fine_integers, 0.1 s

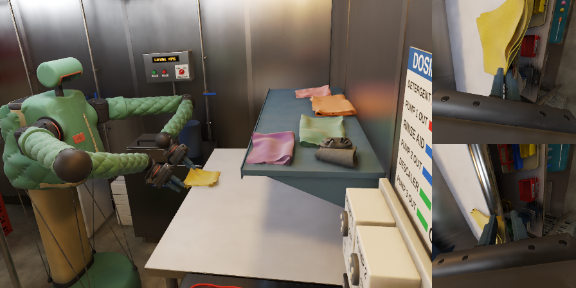R 681 -58 899, 78 9 -62, -61 -7 -79, 27. L 697 86 935, 76 -15 -63, -62 13 -78, 4. Base. Camera 1328 -1417 1646, -30 89 -34, 95 29 -8
68057,-5798,89896,-17589,15667,-7680,2677,69666,8572,93472,-15371,18832,-8916,417,0,0,0

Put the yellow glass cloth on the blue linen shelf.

68132,-5623,90261,-17589,15664,-7684,2677,69670,8566,93472,-15374,18829,-8919,0,-17,-2,-1
